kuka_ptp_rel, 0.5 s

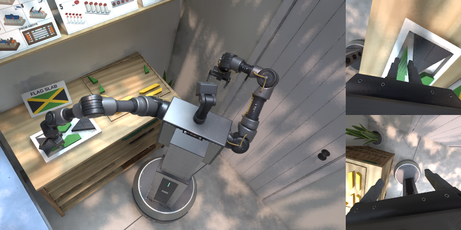R joints 139 3 -113 99 -62 45 -172, 455 -26 274, 0 0 -100, 0 -100 0, 110. L joints 51 147 -132 82 -26 39 19, -285 689 80, 1 0 -100, 29 96 0, 24. Torso joints 680. Base. Camera -751 62 1574, 54 5 -84, 35 -92 17

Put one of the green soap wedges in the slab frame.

R: PTP_REL {A1 0.03, A2 0.04, A3 0.08, A4 0.13, A5 0.00, A6 -0.05, A7 0.11}
L: PTP_REL {A1 0.36, A2 -0.36, A3 -1.63, A4 -0.45, A5 1.67, A6 0.03, A7 1.03}
L: GRIP(20.5)
